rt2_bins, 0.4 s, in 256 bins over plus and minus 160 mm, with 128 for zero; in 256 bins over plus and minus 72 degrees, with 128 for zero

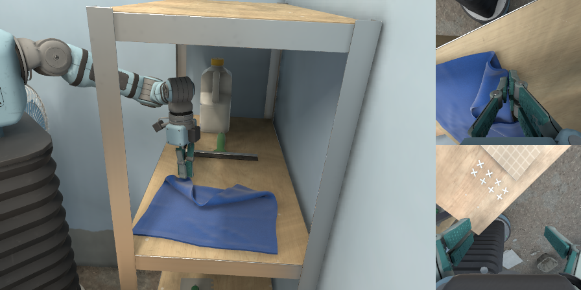R 553 -212 245, 0 0 -100, 0 -100 0, 120. L 331 421 191, 7 1 -100, -40 92 -2, 2. Camera 944 -50 647, -65 63 -43, 68 73 4

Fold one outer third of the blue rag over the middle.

0 128 128 128 128 128 128 0 133 86 153 137 113 111 255
